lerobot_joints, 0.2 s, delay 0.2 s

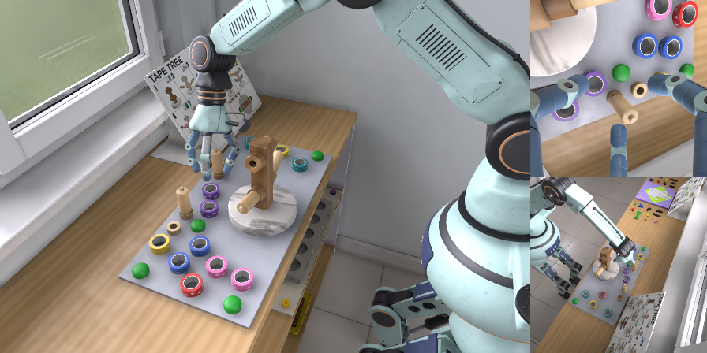R joints 2 39 81 26 60 -66, 544 77 153, -8 37 -93, 66 72 23, 62, tips 0 -39 146, 34 20 146, -34 19 147. Torso joints 255. Base. Camera 147 674 708, 31 -71 -63, -92 -40 -1
{"j1.pos": 1.6, "j2.pos": 38.8, "j3.pos": 81.1, "j4.pos": 25.6, "j5.pos": 59.6, "j6.pos": -66.0, "grip.pos": 44, "thumb_x.pos": 0.0, "thumb_y.pos": -39.5, "thumb_z.pos": 146.4, "index_x.pos": 33.8, "index_y.pos": 19.6, "index_z.pos": 146.4, "middle_x.pos": -33.6, "middle_y.pos": 19.2, "middle_z.pos": 146.6, "t1.pos": 255.0, "forward.pos": 0.0, "left.pos": 0.0, "turn_left.pos": 0.0}

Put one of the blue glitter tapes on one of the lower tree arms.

{"j1.pos": -12.6, "j2.pos": 41.1, "j3.pos": 83.4, "j4.pos": 6.4, "j5.pos": 47.9, "j6.pos": -48.3, "grip.pos": 44, "thumb_x.pos": 0.0, "thumb_y.pos": -39.8, "thumb_z.pos": 146.3, "index_x.pos": 33.3, "index_y.pos": 19.0, "index_z.pos": 146.5, "middle_x.pos": -34.2, "middle_y.pos": 19.4, "middle_z.pos": 146.4, "t1.pos": 255.0, "forward.pos": 0.0, "left.pos": 0.0, "turn_left.pos": 0.0}
